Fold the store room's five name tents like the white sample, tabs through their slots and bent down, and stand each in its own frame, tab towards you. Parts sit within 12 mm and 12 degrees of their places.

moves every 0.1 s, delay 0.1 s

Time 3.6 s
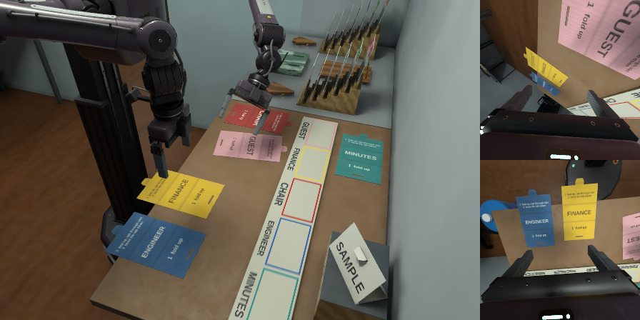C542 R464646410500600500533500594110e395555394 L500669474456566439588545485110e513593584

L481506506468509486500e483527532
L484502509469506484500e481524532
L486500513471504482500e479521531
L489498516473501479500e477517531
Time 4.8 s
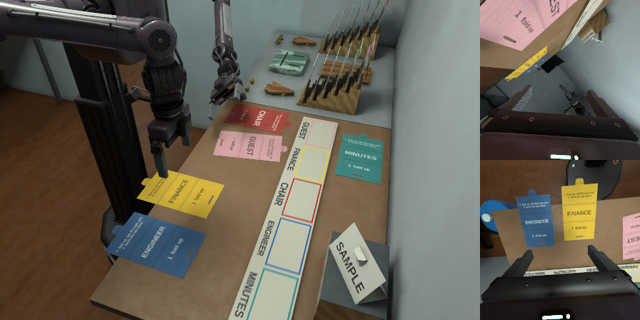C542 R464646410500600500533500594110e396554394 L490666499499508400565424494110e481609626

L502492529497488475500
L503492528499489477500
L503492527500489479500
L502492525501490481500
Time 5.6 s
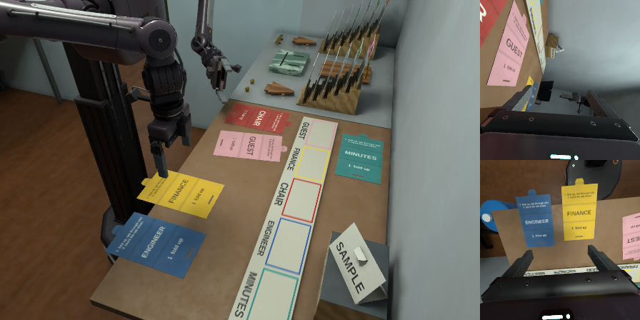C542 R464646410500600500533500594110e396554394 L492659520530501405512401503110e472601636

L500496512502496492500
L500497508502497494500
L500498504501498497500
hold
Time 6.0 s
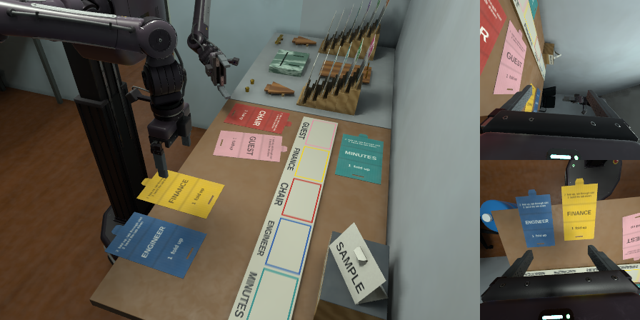C542 R464646410500600500533500594110e396554394 L493658524535500406500400500110e469599637

hold
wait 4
L498499501
hold
hold
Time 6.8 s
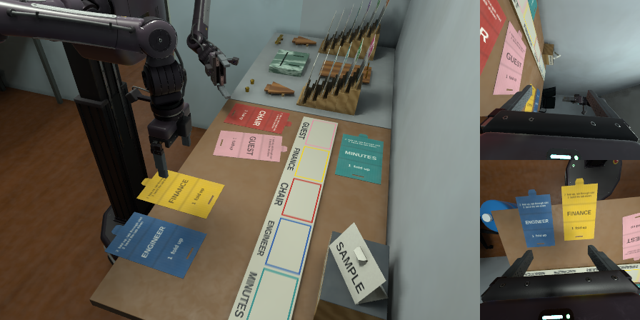C542 R464646410500600500533500594110e396554394 L492658524535500406500400500110e469599638

hold
R498506493502502497460e490508498 L494503499500500499460
R498514487505504493460e477521496 L487507498500500499460
R500523489508504490460e473534495 L482509496500500500460
R503529495509503489500e476538496 L480511496
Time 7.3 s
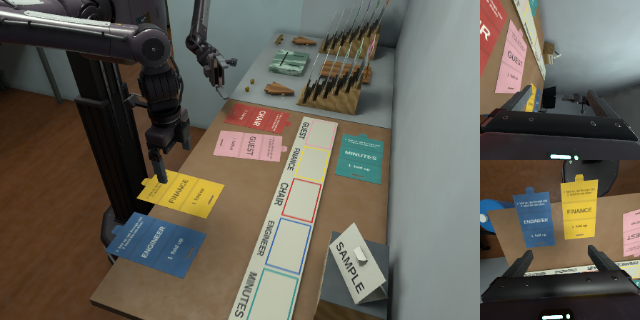C542 R464649407505600504536495593110e390559394 L490660524535500406500400500110e469600637

R508532504509501490460e485543497 L480512496500500500460
R514531515509498491460e490559499 L481512497500500500460
R517531523508496492460e494568502 L481512497500500500463
R521528529507494492460e504561505 L479513497
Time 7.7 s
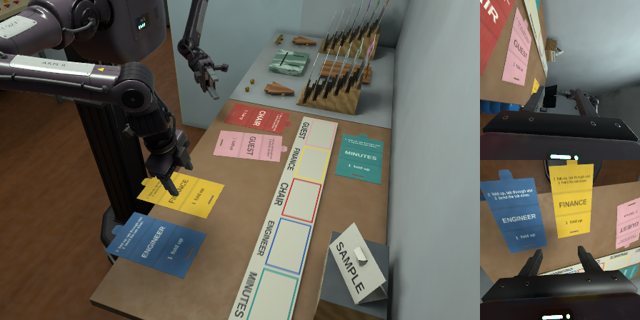C542 R468663408520596518535476591070e382580392 L481665522535500406500400500053e468607635

R522525535506492493460 L477513496
R525520539505491493460 L476514496
R525517541504490493464 L477514496
R525514541503489493500 L479515497
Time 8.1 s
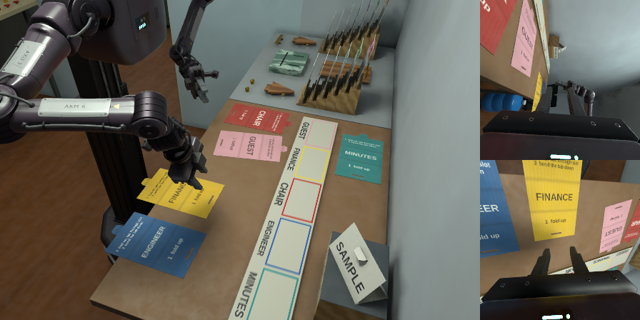C542 R478675423527591531521463591032e387605395 L472671520535500406500400500030e466614632

R524512542502489494500 L481516497
R523509543501488494500 L483518497
R523507543500487494500 L487519497
R522505544499486494500 L491521497
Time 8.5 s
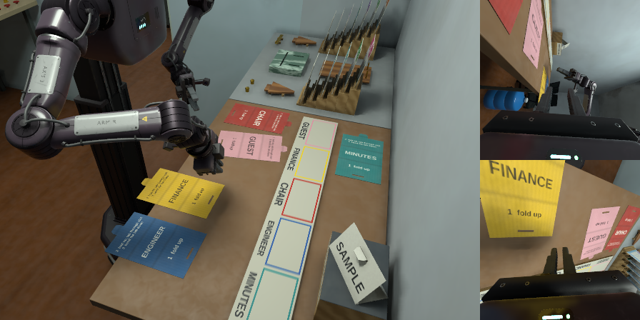C542 R491681444530587540498459591010e401623402 L463679518535500406500400500030e462624628

R521504545499486494500 L495522498
R519503545498485493500e531511512 L498524499
R517502544496484493500e532506510 L501525499
R515500541495484493500e532507513 L502526499
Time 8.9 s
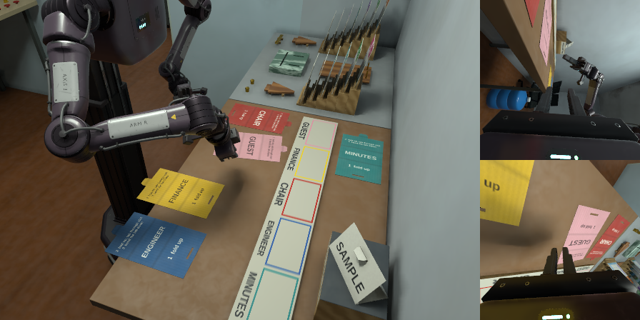C542 R500683461528585544476462589010e411628407 L461688517535500406500400500030e460629624

R513500539494484493500e530508516 L503525499
R511500536493485493500 L502519499
R510500533493485494500 L501513499
R508500529493485494500 L500506500
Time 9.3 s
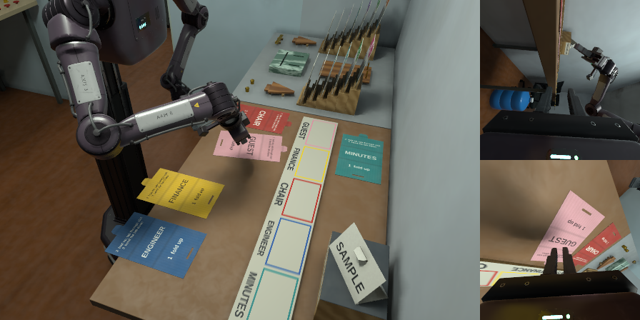C542 R507683481526587542449476582010e427631415 L463699516535500406500400500030e456636618

R508500526492486493500
R507500523491486493500
R506503519491487494500
R504510515492489495500
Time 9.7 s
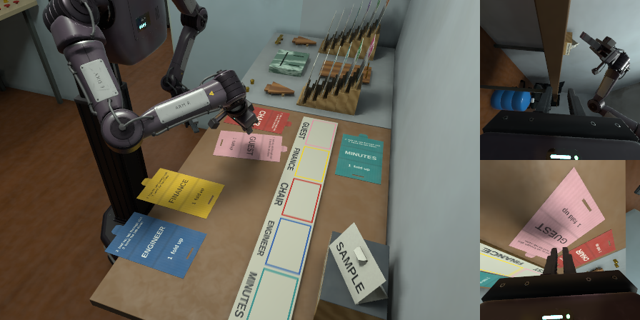C542 R510684491526589537432490572010e434632420 L463700516535500406500400500030e456636618

R503517510494492496500
R501521504497496497500
R499520501
R498511499
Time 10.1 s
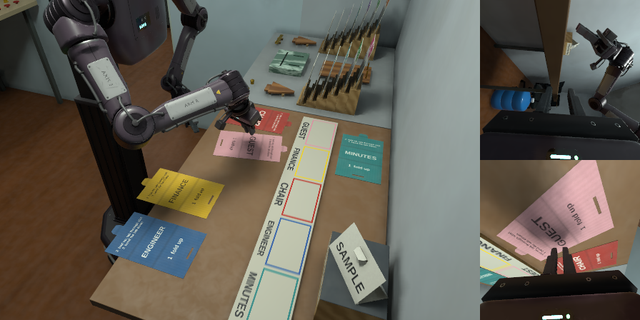C542 R512692495527591532423500564010e437633424 L463700517535500406500400500030e456636618

R499502499
hold
hold
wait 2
R498498499
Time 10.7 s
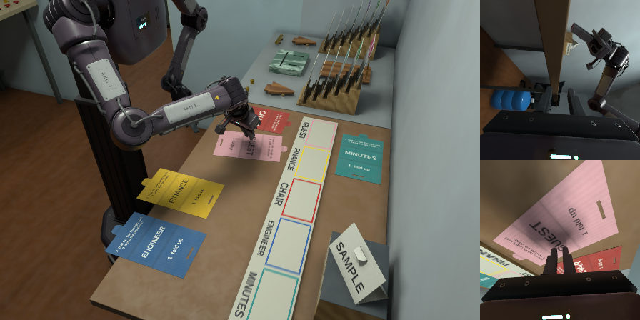C542 R512694495527591532423500564010e437634424 L463700516535500406500400500030e456636618

hold
hold
R499508500
R499515500500499500500
